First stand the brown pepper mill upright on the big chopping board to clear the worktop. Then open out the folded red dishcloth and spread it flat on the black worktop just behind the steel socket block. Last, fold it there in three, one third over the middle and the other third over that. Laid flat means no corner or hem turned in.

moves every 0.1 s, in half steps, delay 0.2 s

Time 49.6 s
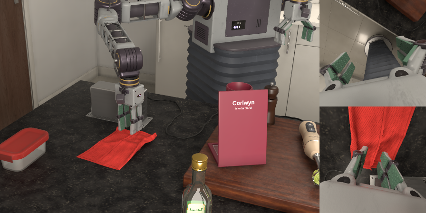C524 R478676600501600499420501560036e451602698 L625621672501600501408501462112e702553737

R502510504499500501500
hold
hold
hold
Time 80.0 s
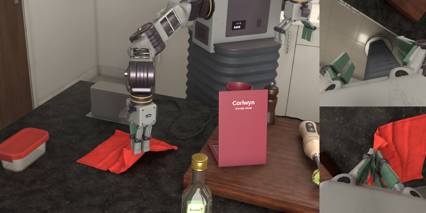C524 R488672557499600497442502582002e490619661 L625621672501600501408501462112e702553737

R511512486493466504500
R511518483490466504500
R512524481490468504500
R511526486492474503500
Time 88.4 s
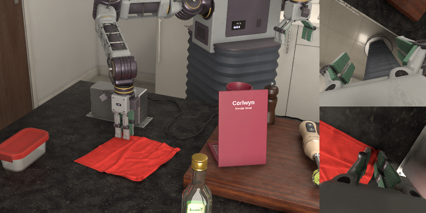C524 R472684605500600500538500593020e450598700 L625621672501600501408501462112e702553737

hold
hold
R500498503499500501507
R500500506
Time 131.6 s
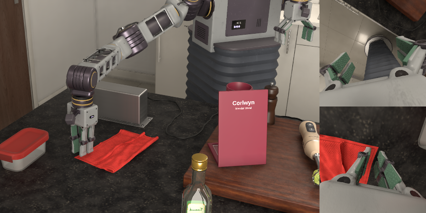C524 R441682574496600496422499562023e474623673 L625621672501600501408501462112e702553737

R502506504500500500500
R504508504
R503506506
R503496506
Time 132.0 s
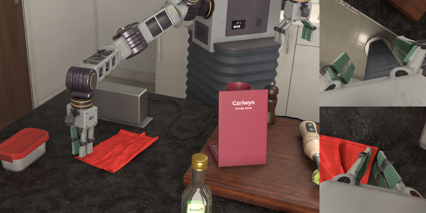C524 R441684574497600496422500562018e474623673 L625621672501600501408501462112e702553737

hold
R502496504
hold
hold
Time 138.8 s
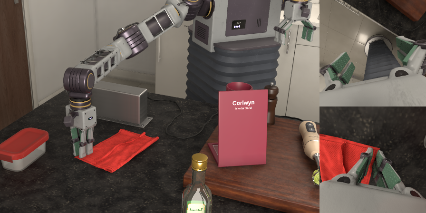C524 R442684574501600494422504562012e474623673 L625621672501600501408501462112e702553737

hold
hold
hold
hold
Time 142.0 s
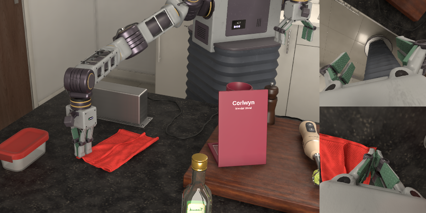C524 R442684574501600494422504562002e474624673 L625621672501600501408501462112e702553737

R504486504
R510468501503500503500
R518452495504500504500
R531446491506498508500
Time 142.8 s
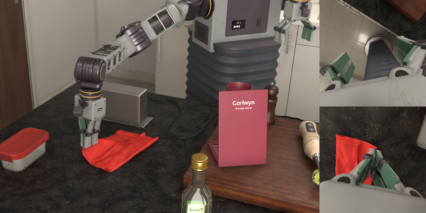C524 R449673570492600499421494561002e478620669 L625621672501600501408501462112e702553737

R553500473504502528500
R555512475501502528500
R550524476496502527500
R543530481495500520500
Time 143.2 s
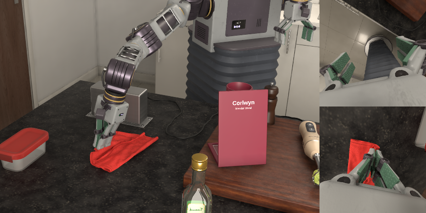C524 R460672563472596502425477562002e487620663 L625621672501600501408501462112e702553737

R534530488493500513500
R522524494493500507500
R511514500496500504500
hold
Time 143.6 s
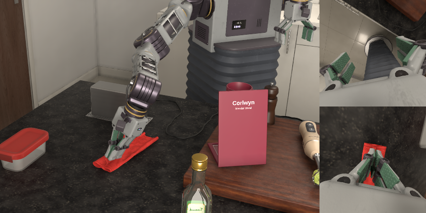C524 R469679558460592499429470564002e494623660 L625621672501600501408501462112e702553737

hold
hold
hold
R502494504500500500514
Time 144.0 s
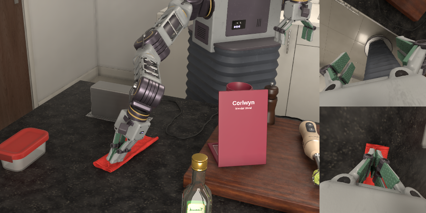C524 R470681558459591498429469564002e494625661 L625621672501600501408501462112e702553737

R502492504500500500513
R508492500
R515488495499500499500
R521464498496498493500
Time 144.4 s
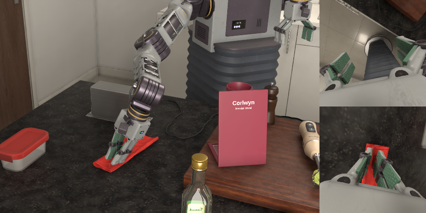C524 R470680557459591498429469564015e495625660 L625621672501600501408501462112e702553737

R520440505497494486504
R508450527501486482500
R497476550504480482505
R489492564507476481500e425508550
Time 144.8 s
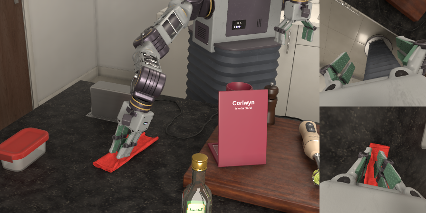C524 R474672557466594495425476562019e493623661 L625621672501600501408501462112e702553737

R489494572508472480504e423500554
R489494578509472479500
R488494580509472479504
R488494580509472479500
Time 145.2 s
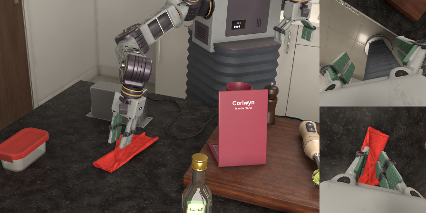C524 R471670570480598494412484545027e476625672 L625621672501600501408501462112e702553737

R489494575511472480500
R490494568509476481500e456458546
R491494555507482484500e466454536
R494494538504488490500
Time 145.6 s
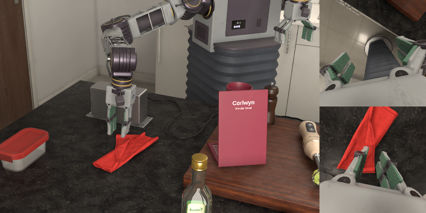C524 R469670586494600498403495525032e461619686 L625621672501600501408501461112e702553737

R498494517503494494506
hold
hold
R502498504500500500496
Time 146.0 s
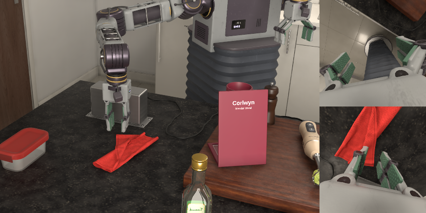C524 R468669591501600500401501517038e455611692 L625621672501600501408501461112e702553737

hold
hold
hold
hold
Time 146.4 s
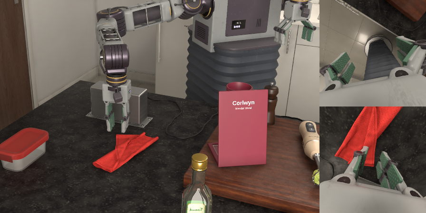C524 R468669591501600500401501517034e455611692 L625621672501600501408501462112e702553737

R500502508500494500500
R500510514500488497492
R499520518498480496500
R498524520500476494493
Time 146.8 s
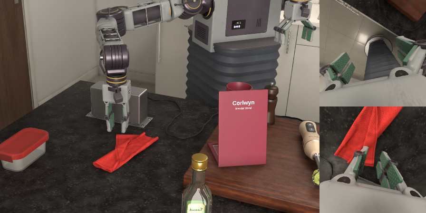C524 R468670592501600500401501514033e455611693 L625621672501600501408501462112e702553737

R499530518500480494500
R500534514500488497500
R502532510499494499500
R502524504
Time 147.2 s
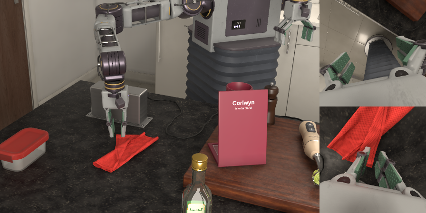C524 R467677595505600501400505499024e453607695 L625621672501600501408501462112e702553737

R500510503
R502500504
hold
hold
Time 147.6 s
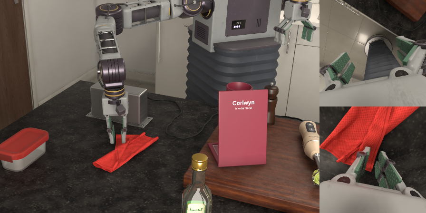C524 R468682596505600500400505497024e453608695 L625621672501600501408501462112e702553737

hold
R500500503
R500504503
R502504504
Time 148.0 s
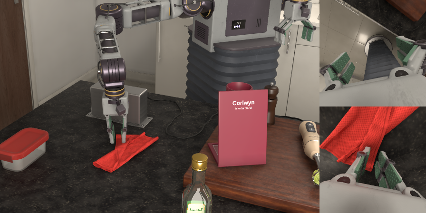C524 R468682596505600500400505497024e453608695 L625621672501600501408501462112e702553737

R500504506
R500504506
R502496504
hold
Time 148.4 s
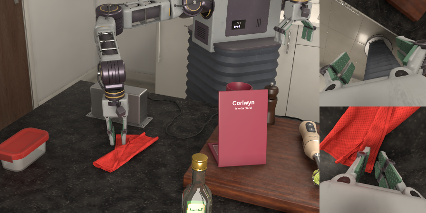C524 R468684596505600500400505497024e453609695 L625621672501600501408501462112e702553737

hold
hold
hold
hold
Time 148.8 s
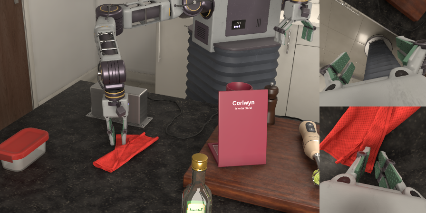C524 R468684596505600500400505497024e453609695 L625621672501600501408501462112e702553737

hold
R499498504
R499498504500500500488
hold
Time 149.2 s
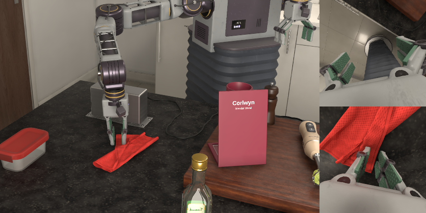C524 R468684596505600500400505497024e453609695 L625621672501600501408501462112e702553737

R502498504
R502498504
hold
R502500504
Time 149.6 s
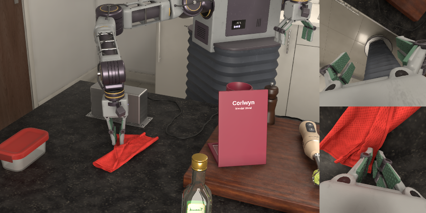C524 R467684596505600500400505497012e453609695 L625621672501600501408501462112e702553737

hold
hold
hold
hold
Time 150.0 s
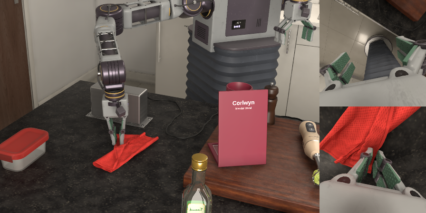C524 R467684596505600500400505497012e453609695 L625621672501600501408501462112e702553737

R502502504
hold
R502500504
hold
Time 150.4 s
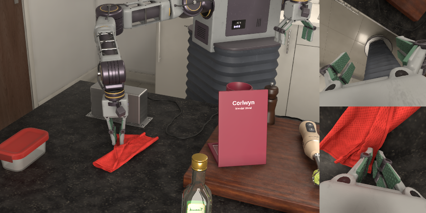C524 R467684596505600500400505497012e453609695 L625621672501600501408501462112e702553737

hold
hold
hold
hold
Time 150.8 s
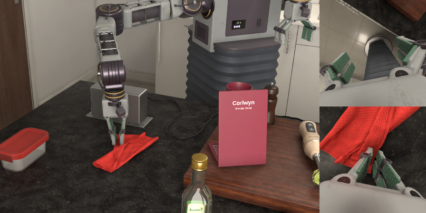C524 R467684596505600500400505497012e453609695 L625621672501600501408501462112e702553737

hold
hold
hold
hold
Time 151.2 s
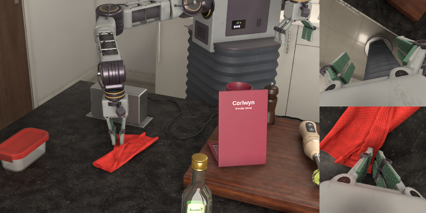C524 R468684596505600500400505497012e453609695 L625621672501600501408501462112e702553737

hold
hold
hold
hold
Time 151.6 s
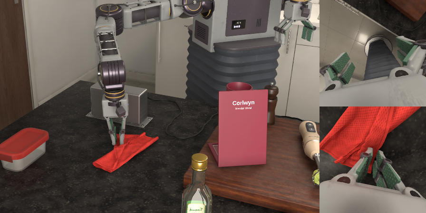C524 R468684596505600500400505497012e453609695 L625621672501600501408501462112e702553737

hold
hold
hold
hold
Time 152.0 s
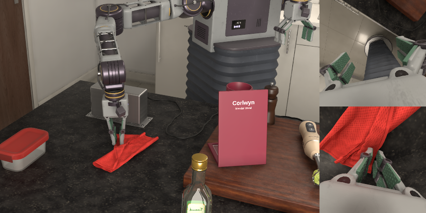C524 R468684596505600500400505497012e453609695 L625621672501600501408501462112e702553737

hold
hold
hold
hold
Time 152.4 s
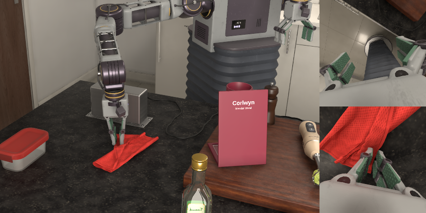C524 R468684596505600500400505497012e453609695 L625621672501600501408501462112e702553737

hold
hold
hold
hold
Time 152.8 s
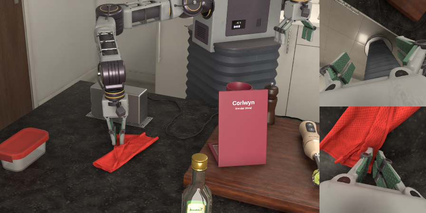C524 R468684596505600500400505497012e453609695 L625621672501600501408501462112e702553737

hold
hold
hold
hold
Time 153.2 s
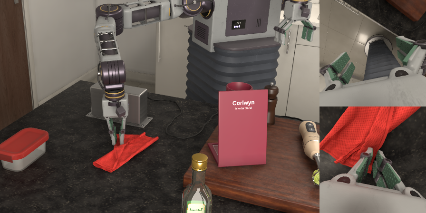C524 R468684596505600500400505497012e453609695 L625621672501600501408501462112e702553737

hold
hold
hold
hold
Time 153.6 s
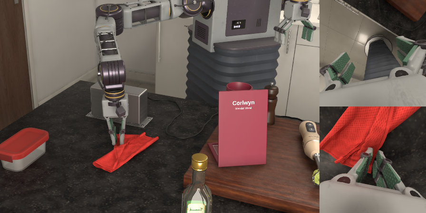C524 R468684596505600500400505497012e453609695 L625621672501600501408501462112e702553737

hold
hold
hold
hold
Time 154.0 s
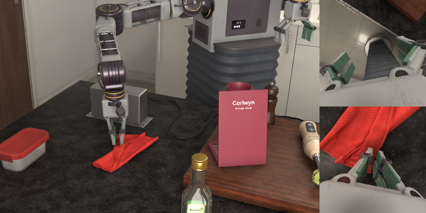C524 R468684596505600500400505497012e453609695 L625621672501600501408501462112e702553737

R502500504500500500494
R502500504500500500494
R502500504501500501494
hold
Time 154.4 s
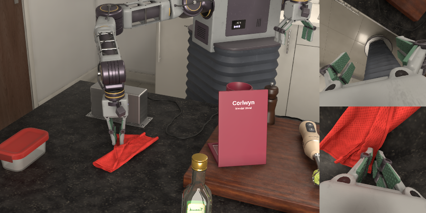C524 R468684596505600500400505497008e453609695 L625621672501600501408501462112e702553737

R500500503500500500495
hold
hold
hold
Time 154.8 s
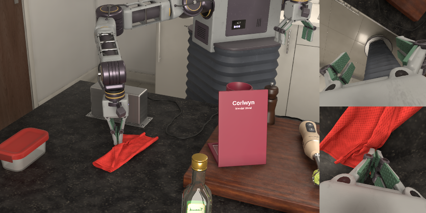C524 R468684596505600500400505497002e453609695 L625621672501600501408501462112e702553737

hold
hold
R503482503500502503500
R506464503497506506500
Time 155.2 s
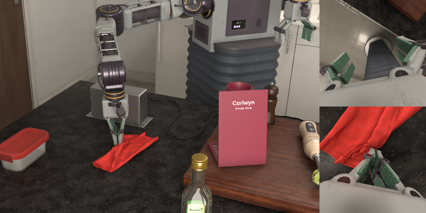C524 R468684596505600500400505497002e453609695 L625621672501600501408501462112e702553737

R514446500496510507500
R523438497496512510500
R530442495495520511500
R537454493495530511500
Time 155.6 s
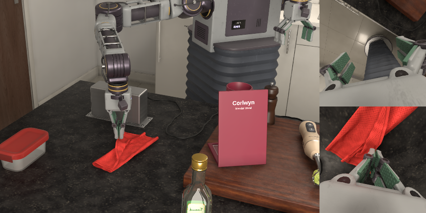C524 R470676595501600499400501503002e453607695 L625621672501600501408501462112e702553737

R541470492495532511500
R544480492495532511500
R545492493496532513500
R547502495500532514500
